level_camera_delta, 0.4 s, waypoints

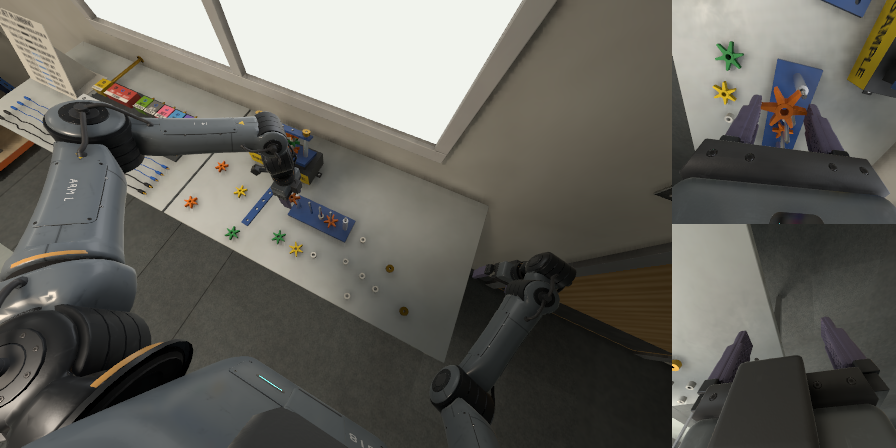R 509 747 90, 0 100 0, 89 0 -46, 94. L -153 691 369, -1 100 0, 42 0 91, 57. Base. Head 28 69. Camera 848, 0 93 36, 100 0 0

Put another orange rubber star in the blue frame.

R500500500 L555520502501504500496 B500500500
